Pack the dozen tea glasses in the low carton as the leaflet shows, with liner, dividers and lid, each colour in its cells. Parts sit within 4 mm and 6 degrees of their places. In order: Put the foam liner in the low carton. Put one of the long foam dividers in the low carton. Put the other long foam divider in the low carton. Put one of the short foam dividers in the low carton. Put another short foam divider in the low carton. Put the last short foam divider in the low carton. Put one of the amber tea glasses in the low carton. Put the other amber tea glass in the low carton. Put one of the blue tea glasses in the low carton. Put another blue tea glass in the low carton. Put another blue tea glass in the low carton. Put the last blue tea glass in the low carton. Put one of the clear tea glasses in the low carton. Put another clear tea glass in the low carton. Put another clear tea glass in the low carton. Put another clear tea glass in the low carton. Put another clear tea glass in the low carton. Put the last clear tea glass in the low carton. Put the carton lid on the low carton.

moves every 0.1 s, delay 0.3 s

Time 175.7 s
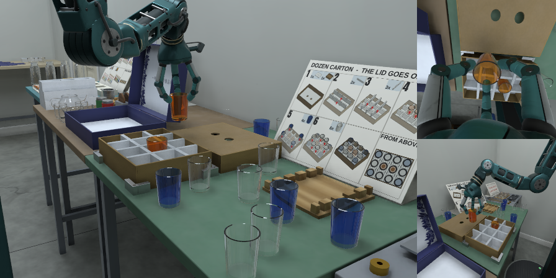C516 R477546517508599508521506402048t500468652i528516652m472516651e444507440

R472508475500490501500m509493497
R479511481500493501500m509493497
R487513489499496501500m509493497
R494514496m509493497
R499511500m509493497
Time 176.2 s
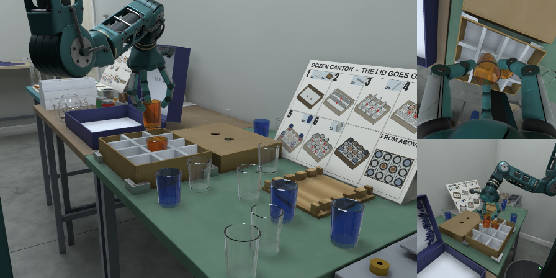C516 R461550504506599509540506409048t500468652i528516652m472516652e435510426

R500505500500500500500m509493497
R500500500m509493497
Rm509493497
Rm509493496
R500501500m509493496
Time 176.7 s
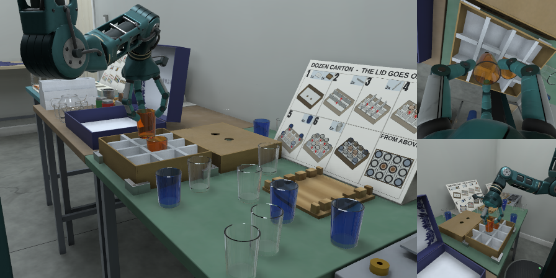C516 R459554503506599508542505409048t500468652i528516652m472516652e434510424

R500504501m509493497
R500506500m509493497
R500505499m509493497
R500505499m509492497
R500505499m509492497
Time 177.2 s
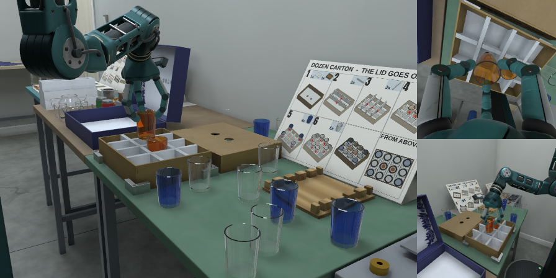C516 R459556503506599508542505409048t500468652i528516652m472516652e434510424

R500506499m509492497
R501506500m509492496
R500506500m509492496
R500506500m509492496
R499506500m508492497
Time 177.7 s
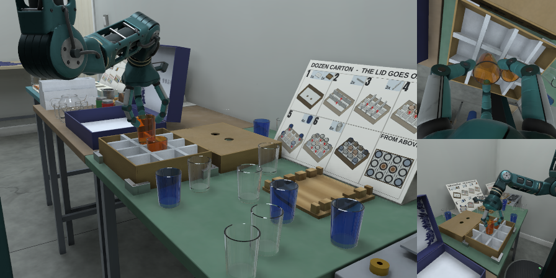C516 R459559502506599508541505409048t500468652i528516652m472516652e434510423

R500505500m508492497
R500505500m508492497
R500505500m508492496
R499505500i492494497m508492496
R499505500i492494497m508492496
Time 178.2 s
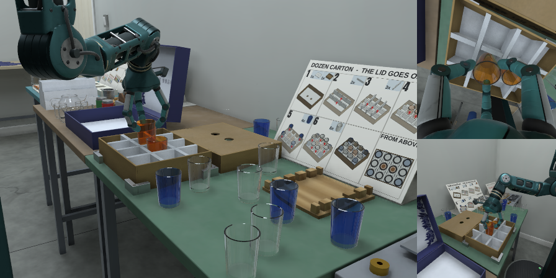C516 R459562503506599509541505409048t500468652i528516652m472516652e434510423

R500505500i492494497m508492497
R500505500i492494497m508492497
R500505500i492494497m508492497
R500505500i492494497m508492497
R500505500i492494497m508492497
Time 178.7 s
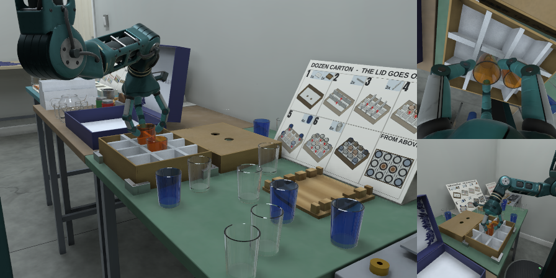C516 R459565503506599508541505409048t500468652i528516652m472516651e434510423

R500505500i492494497m508492497
R500505500i492494497m508492497
R501505500i492494497m508492497
R501504500i492494497m508492497
Ri492494497m508492497
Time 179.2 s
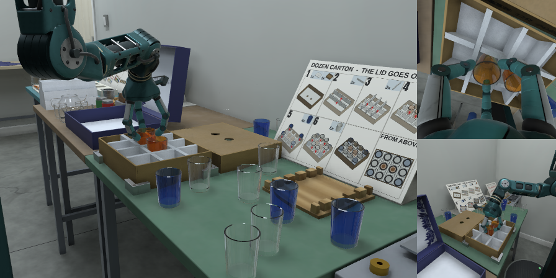C516 R459568503506599508541505409048t500468652i528516652m472516651e434510423

Ri492494497m508492497
Ri492494497m508492497
Rt500506498i492494497m508492497
Rt500503499i496497499m504496499
Rt500499500i500500501m500500501
Ri501501500m499500500
Rt500498500i501501500m499501500
Rt500498500i502501499m498501499
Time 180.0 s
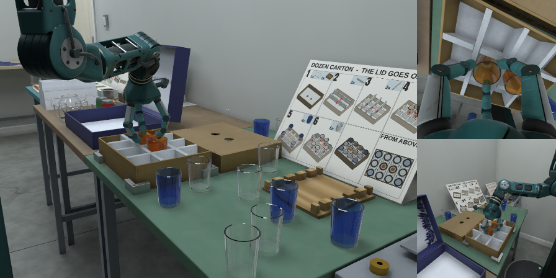C516 R459569503506599509541505409049t500468652i529517652m471517652e434510423

Rt500498500
hold
Rt500498500i502501500m499501500
Rt500498500m499501501
hold
R500499500m499501501
R500497500t500499500
R500494500
R500491500
R500488500
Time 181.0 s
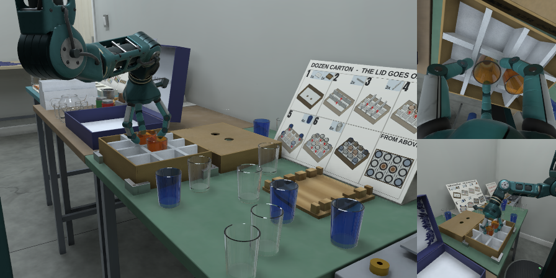C516 R459569503506599509541505409058t500463652i532519652m468519652e434510423

R500484499
R500482500
R500483500
R500488501
hold
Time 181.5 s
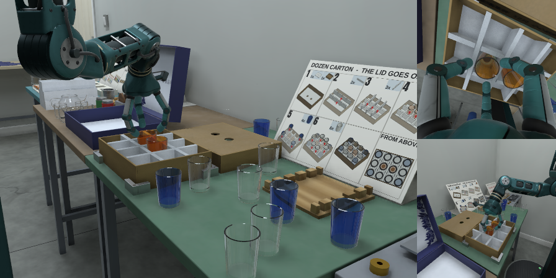C516 R459562503506599509542505409059t500462652i532519652m467519652e434510423

R500499500
hold
Rt500499501i501501501m499501500
R502500495500501500500t500493501i506504501m494503500
R504500486500503500500t500492500i508504500m493504500
R508499474499504501500
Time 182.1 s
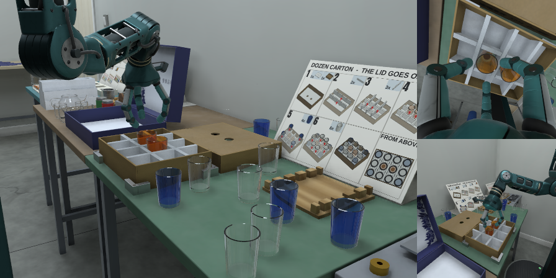C516 R459558503506599508542505409059t500462652i532519652m467519652e434510423

R513498464499506501500
R515500458499507501500m498501500
R515502458498508501500
R515502458498508501500
R515500458498507502500
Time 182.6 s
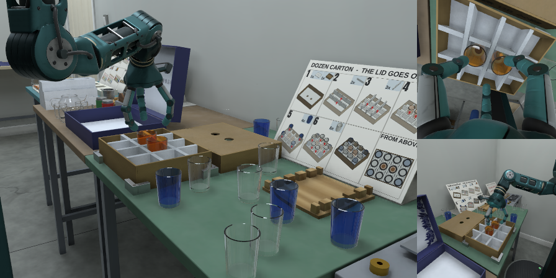C516 R464557490505600507534505406075t500454652i540523652m461523652e428510415

R515500457498507501500
R515500456497507501500
R515500456497507501500
R516500457497508501500
R516500458497508501500
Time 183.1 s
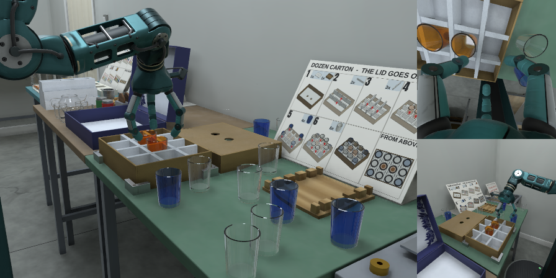C516 R471558467503600505521504402076t500454652i540523652m460523652e417508413

R515499458497507501500
R513503465498506501500
R510510476498504501500
R506514487498502501500
R502514495
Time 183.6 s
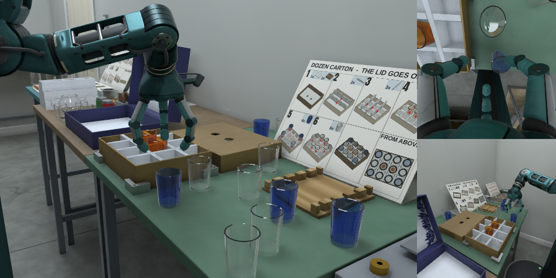C516 R479558444501600502507502400076t500454652i540523652m460523652e415508421

R500509499
R499504500
hold
hold
hold
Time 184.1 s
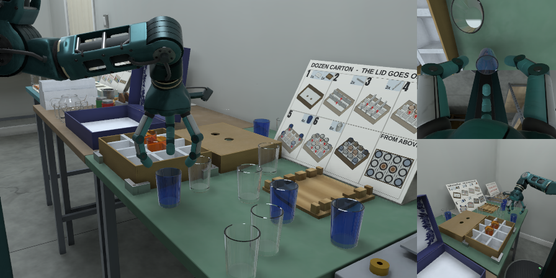C516 R481563439500600500504500400076t500454652i540523652m460523652e416508422

R500503499
R499507499
R499511498
R500514498
R500514499
R500512500
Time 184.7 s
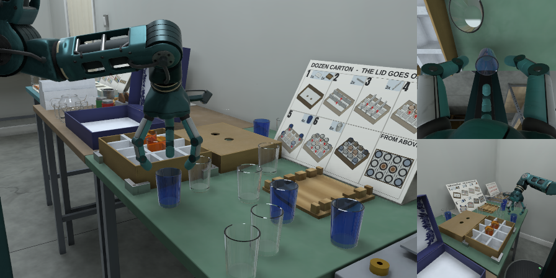C516 R481566439500600500504500400076t500454652i540523652m460523652e415508422

R500509500
R500505500
R499503500
hold
R500500500
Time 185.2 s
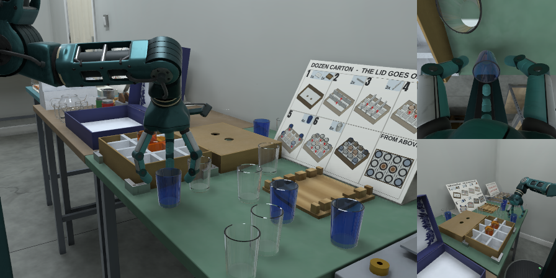C516 R481572438500600500504500400076t500454652i540523652m460523652e416508422

hold
Rt500503500i498499500m502499500
Rt500508500i493496500m507496500
Rt500512500i490494500m510494500
Rt500512500i490494500m510494500
Rt500510500i490494500m510494500
Rt500503499i496498499m504498499
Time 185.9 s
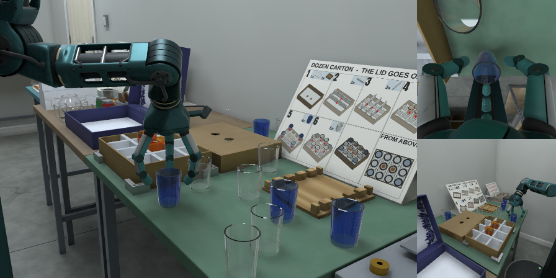C516 R481572438500600500504500400067t500459652i537521652m464521653e416508422

Rt500505498i493496497m508496497
Rt500508497i489494496m511494496
hold
hold
R500496501
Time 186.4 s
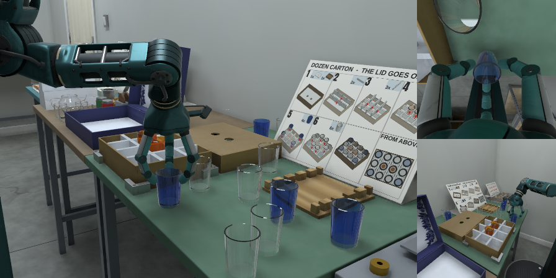C516 R481572438500600500504500400049t500468652i528516652m472516652e416508422

R500491501
R500485500
R500480499500501500500
R500471499
R500463500500500500500
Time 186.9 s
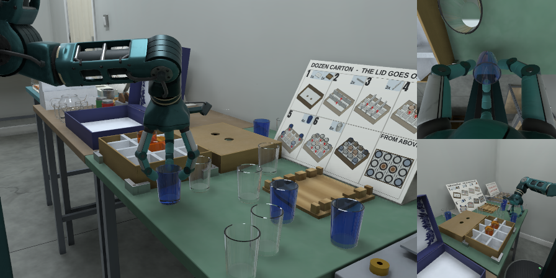C516 R481569439500600500505500400048t500469652i528516652m472516652e415508422

R498463503500498500500
R495470507500496500500
R490482514500491501500
R486492521500487501500
R485498525500485500500
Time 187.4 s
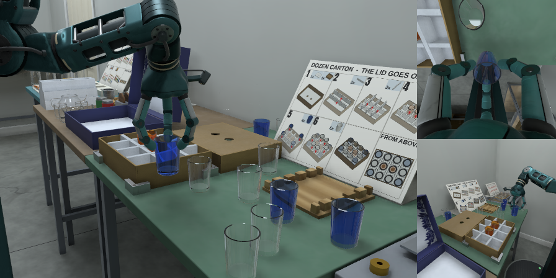C516 R480552440501600500507500400048t500469652i528516652m472516652e416508422

R484500526500484500500
R483500526501484500500
R483499527501484501500
R483499526501484501500
R484500524501485500500
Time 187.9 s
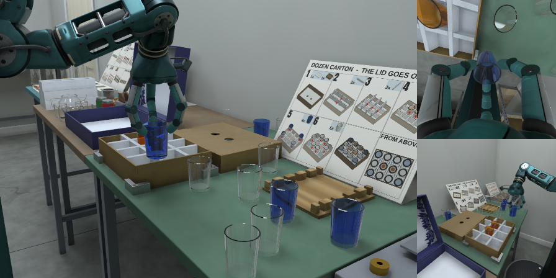C516 R471550453501600500534500406048t500469652i528516652m472516652e416508416

R488504519501488500500
R491508514500492501500
R495510507500496501500
R498510502
R500506500501500500500
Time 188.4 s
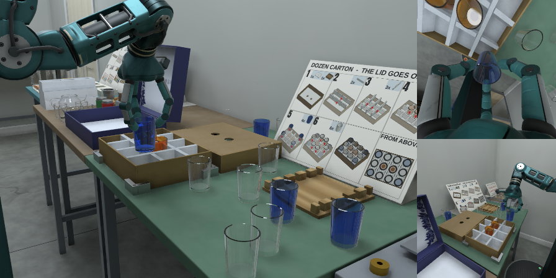C516 R464551464500600500555500417048t500469652i528516652m472516652e421509413

R500502499
hold
hold
R500500501
R500502501
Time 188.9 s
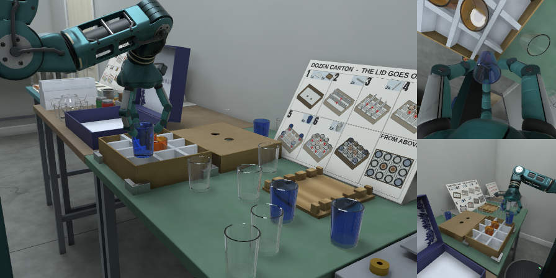C516 R463554464500600500556500417048t500469652i528516652m472516652e420509413

R500504500
R500505500
R500506500
R500506500
R500505500
R501505500
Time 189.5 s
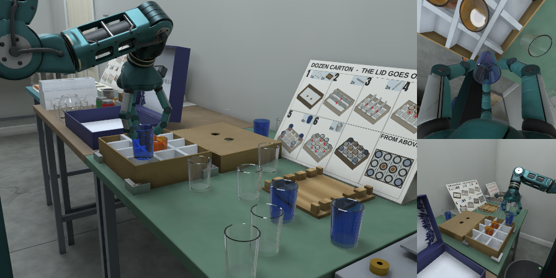C516 R463556465500600500556500417048t500469652i528516652m472516652e420509412

R501505500
R500505500
R500505501
R500505500
R501506500
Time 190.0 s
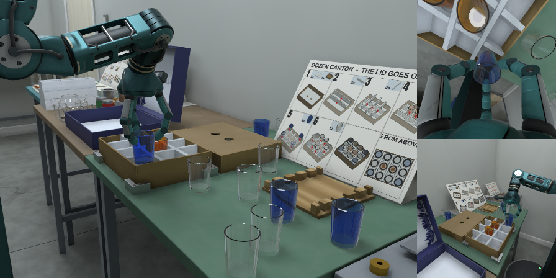C516 R464559465500600500556500417048t500469652i528516652m472516652e420508412

R500506500i491494497m510493496
R500505500i491494497m510493496
R499505499i491494497m510493496
R500505500i491494497m509493497
R500505500i491494497m509493497
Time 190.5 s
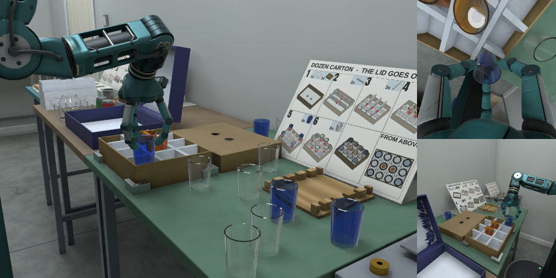C516 R464562465500600500556500417048t500469652i528516652m472516652e420508412

R499505500i491494497m509493497
R499505500i491494497m509493496
R500505500i491494497m510493496
R500506500i491494497m509493496
R500506500i491494497m509493497
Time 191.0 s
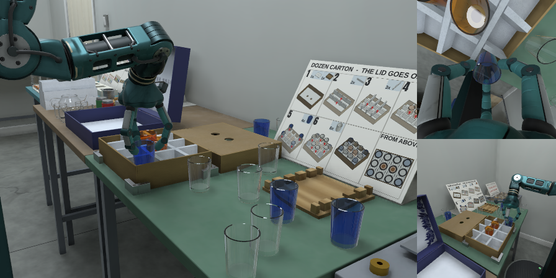C516 R463565465500600500556500417048t500469652i528516652m472516652e420508412

R500506500i491494497m509493497
R500505500i491494497m509493497
R500503500i491494497m509493497
Ri491494497m509493497
R500500500i491494497m509493497
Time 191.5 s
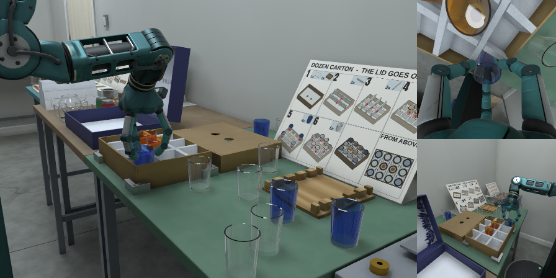C516 R463569465500600500556500417048t500469652i528516652m472516652e420508412

Ri491493497m509493497
Ri491493497m509493497
Ri491493497m509493497
Ri491493497m509493497
Ri491493497m509493497
Rt500504499i495496498m506495498
Rt500501500i499499500m501499500
Rt500499500i501500500m499500500
Rt500498500i501501500m499501500
Rt500498500i502501500m498501500
Rt500497500i502501500m498501500
Ri502501500m498501500
Rt500497500m498501500
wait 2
R500499500i501500500
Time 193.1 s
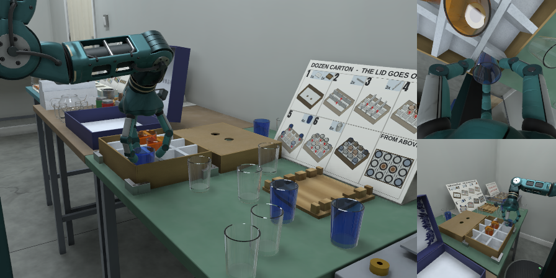C516 R463569465500600500556500417057t500464652i532518652m468518652e420508412

R500497500
R501495500
R500492500t500499500
R500489500
R500485500
R500482501
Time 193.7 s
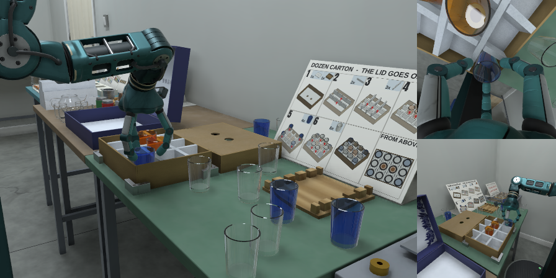C516 R464567465500600500556500417058t500463652i532519652m468519652e420508412

R500481500
R500485500
R500492500
hold
hold
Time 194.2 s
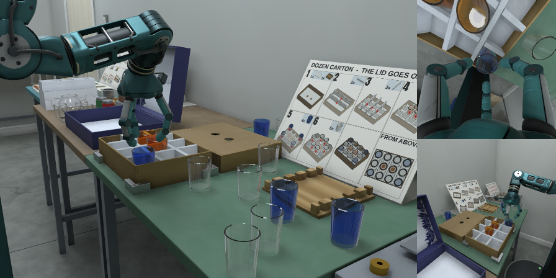C516 R463558465500600500556500417059t500462652i532519652m468519652e420508412

R509500495500502500500t500498500i502501500m498501500
R519500490500505500500t500492500i507504500m493504500
R528500485500508500500i507504500m492504500
R535501481500510500500
R539501478499511500500
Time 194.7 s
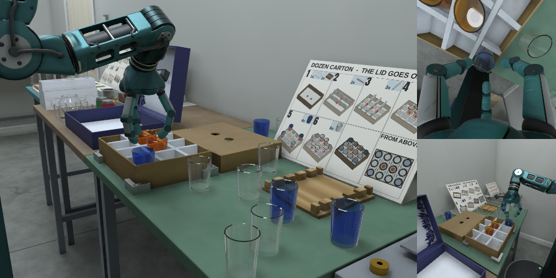C516 R467558463500600501553501415064t500459652i534520652m466520652e421509414

R539500477499512500500
R539500478499512499500
R539500478499511499500
R538500479499511500500
R538500479499511500500
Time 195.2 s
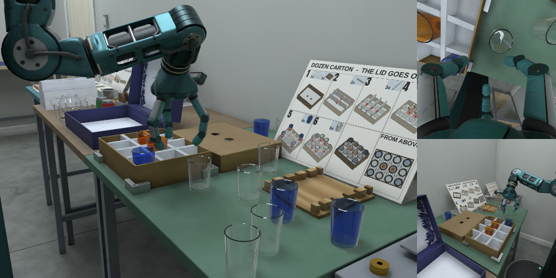C516 R487558451500600501535501406075t500454652i539523652m460523652e430510421

R537500478499512499500
R537499479500512499500
R537498480500511499500
R538498480499511500500
R539500479499511500500
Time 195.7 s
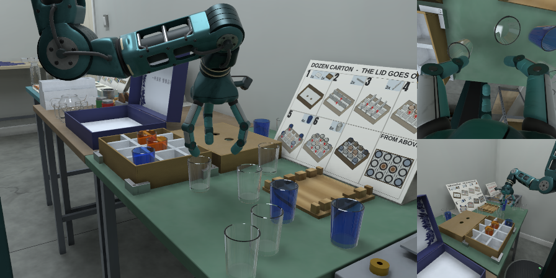C516 R508558440500600501514501401075t500454652i539523652m460523652e445509422

R539500479500511499500
R538499479500512499500
R536500480500511500500
R528505484499508500500
R518510489499505499500
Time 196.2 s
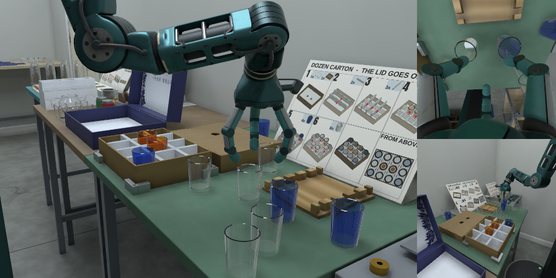C516 R529557428500600500493500400075t500454652i539523652m460523652e462505418

R508513494500503499500
R502513498500501499500
R500508500
hold
hold
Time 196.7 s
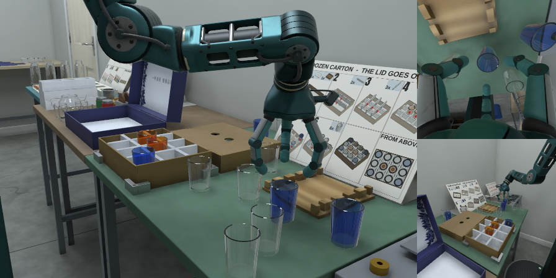C516 R537563423500600500483500401075t500454652i539523652m460523652e470502416

R500503499
R500507498
R500511498
R500514498
R500514499
R500512500
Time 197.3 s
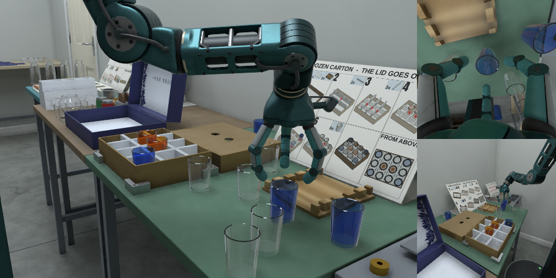C516 R537565422500600500484500401075t500454652i539523652m460523652e470502416

R500509500
R500506500
R500503500
hold
hold
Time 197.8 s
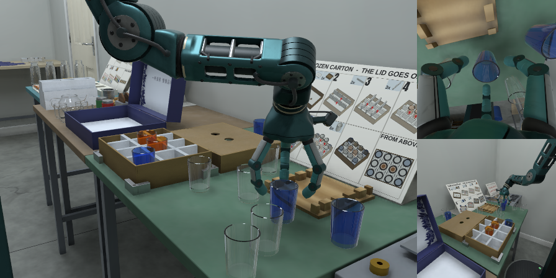C516 R537572422500600500484500401075t500454652i539523652m460523652e471501416

Rt500502500i498499500m502499500
Rt500508500i493496500m507496500
Rt500512500i490494500m510494500
Rt500512500i490494500m510494500
Rt500510500i491495500m510494500
Rt500503499i496498499m504497499
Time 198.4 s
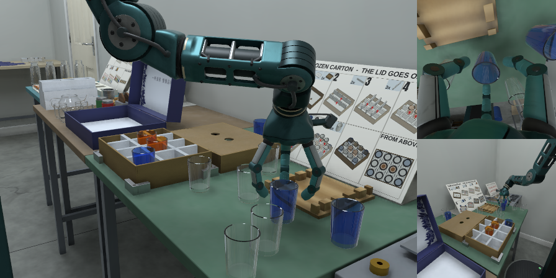C516 R537572422500600500484500401062t500461652i534520652m465520652e471501416

Rt500505498i493496498m508496497
Rt500508497i490494496m511494496
Ri491495497
hold
hold
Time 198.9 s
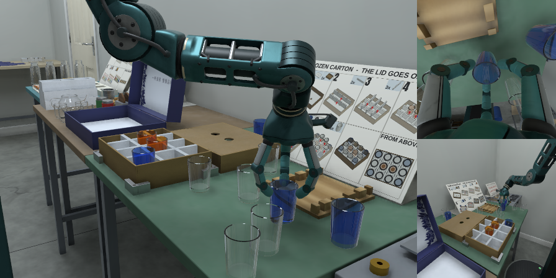C516 R537572422500600500484500401048t500468652i527516652m472516652e471501416

R500495500
R500490500
R500485500
R500479500
R499468499
R498460500
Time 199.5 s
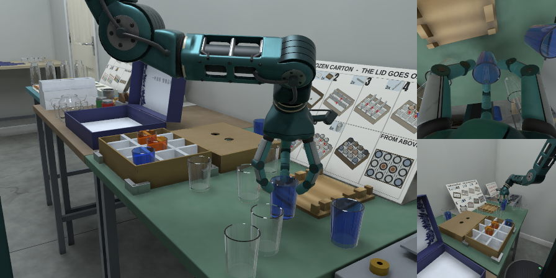C516 R538569422500600500484500401048t500468652i527516652m472516652e470502416

R496462505
R492470512
R484481523
R477492531
R474498535
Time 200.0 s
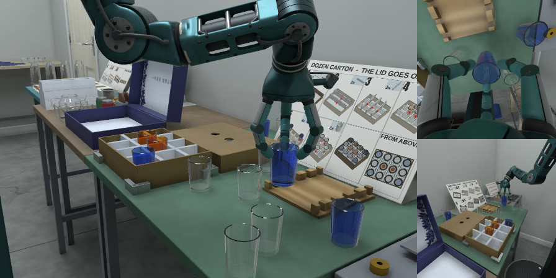C516 R536551424501600500484500401048t500468652i527516652m472516652e468503417

R473500537500499500500
R472500537
R473500537
R474500537
R474500537501499501500
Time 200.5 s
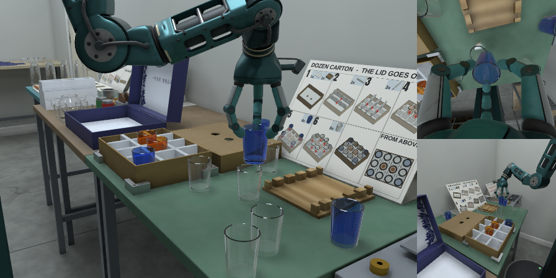C516 R522549443501600499485499401048t500468652i527516652m472516652e455507423

R473500537
R473500536
R472500535500499500500
R472500535
R472500535
